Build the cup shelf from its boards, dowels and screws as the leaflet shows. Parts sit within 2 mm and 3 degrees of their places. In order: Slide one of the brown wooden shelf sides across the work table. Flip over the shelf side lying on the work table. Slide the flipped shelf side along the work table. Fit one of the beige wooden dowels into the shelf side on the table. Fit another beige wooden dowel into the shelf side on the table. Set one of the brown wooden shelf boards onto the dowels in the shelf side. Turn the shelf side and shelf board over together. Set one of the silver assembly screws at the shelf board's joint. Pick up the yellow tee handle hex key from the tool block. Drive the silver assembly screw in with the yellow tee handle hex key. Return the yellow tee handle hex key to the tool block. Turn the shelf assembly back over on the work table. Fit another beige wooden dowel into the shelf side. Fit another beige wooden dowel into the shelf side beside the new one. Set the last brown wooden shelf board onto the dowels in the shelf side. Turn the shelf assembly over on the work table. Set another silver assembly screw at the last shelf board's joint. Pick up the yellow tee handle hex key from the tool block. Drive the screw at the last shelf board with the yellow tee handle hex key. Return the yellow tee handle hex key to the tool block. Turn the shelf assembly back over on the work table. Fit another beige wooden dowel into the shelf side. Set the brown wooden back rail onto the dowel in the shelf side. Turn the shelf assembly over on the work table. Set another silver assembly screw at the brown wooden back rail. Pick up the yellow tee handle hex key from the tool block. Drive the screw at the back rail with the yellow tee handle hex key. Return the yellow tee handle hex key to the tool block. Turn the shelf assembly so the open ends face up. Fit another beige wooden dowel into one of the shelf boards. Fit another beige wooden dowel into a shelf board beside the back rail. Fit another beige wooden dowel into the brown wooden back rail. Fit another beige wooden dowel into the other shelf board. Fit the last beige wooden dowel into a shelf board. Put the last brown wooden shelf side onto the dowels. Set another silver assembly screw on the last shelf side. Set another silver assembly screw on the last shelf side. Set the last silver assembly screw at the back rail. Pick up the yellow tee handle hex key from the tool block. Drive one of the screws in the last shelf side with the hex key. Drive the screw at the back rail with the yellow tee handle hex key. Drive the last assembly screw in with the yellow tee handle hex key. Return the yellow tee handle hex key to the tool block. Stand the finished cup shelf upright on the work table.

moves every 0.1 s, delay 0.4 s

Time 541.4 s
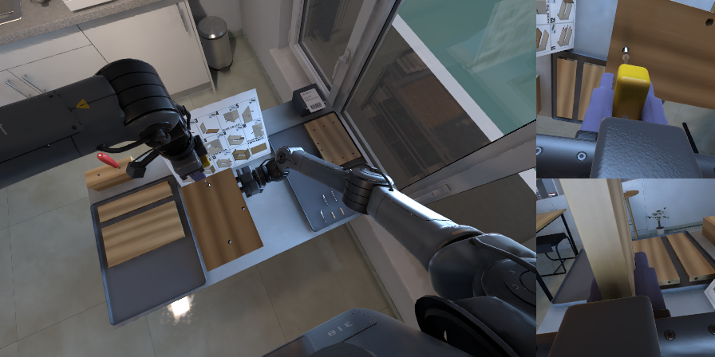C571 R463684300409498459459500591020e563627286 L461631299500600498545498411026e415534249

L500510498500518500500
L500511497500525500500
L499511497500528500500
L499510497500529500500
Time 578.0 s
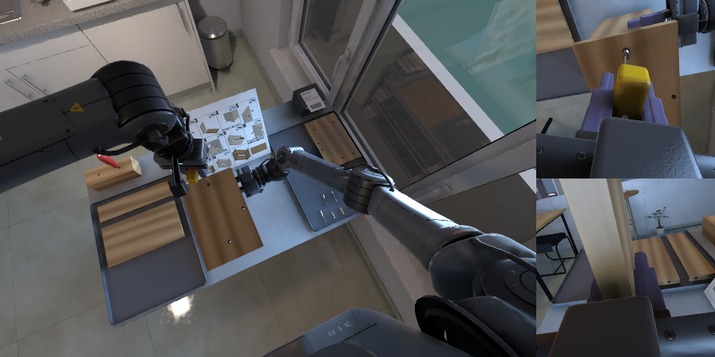C571 R463683300409499459459500591020e564627286 L461631299501600500600499502026e413538248

L500506500500554500500
L501506499501554501500
L500506498501554500500e508489500
L501506499500554500500
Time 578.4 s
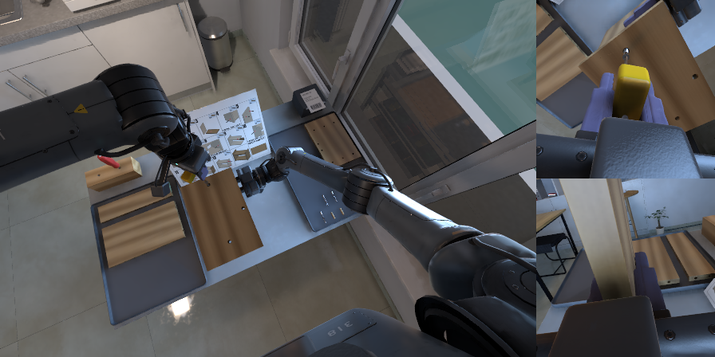C570 R463684300409499460460500591020e563627286 L461632299500600501587500451026e414535248

L501506500500554500500
L501506499500554500500e510490500
L501506498501554500500
L502506498501555500500
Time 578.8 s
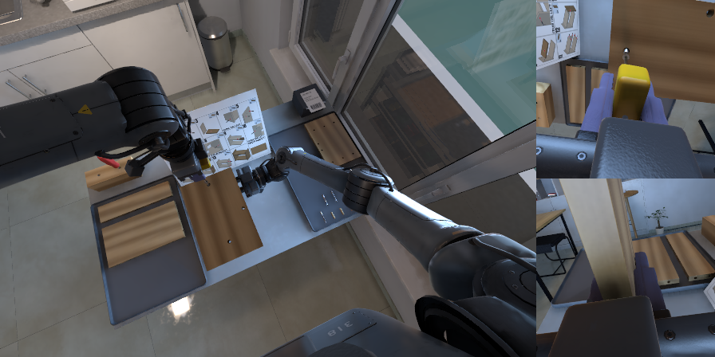C571 R463684300408499460460500592020e563627286 L461632299500600500526500403026e417529248

L502506499500555500500e504499502
L502506500499554500500
L501506499500554499500e500502501
L501506498500554499500e495506501
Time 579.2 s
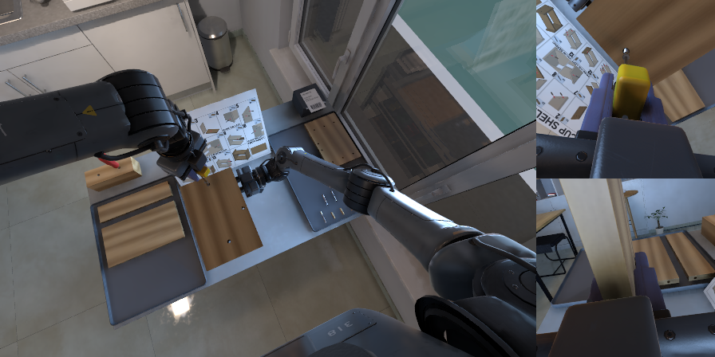C571 R463684300408499460460500592020e564627286 L461631300500600500448500414026e422523247

L501506498500554499500e497504501
L502506498500554500500e499503502
L502506498500555500500
L501506497500555499500e500503501
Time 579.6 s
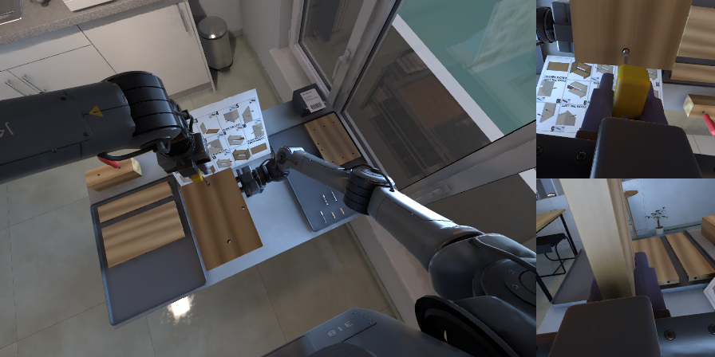C571 R463684300408499460460500592020e564627286 L461631300499600500402499478026e424521248

L501506497500554499500e497504500
L502506498499554500500e497506501
L501506498499555500500
L500506498499554499500e498503501
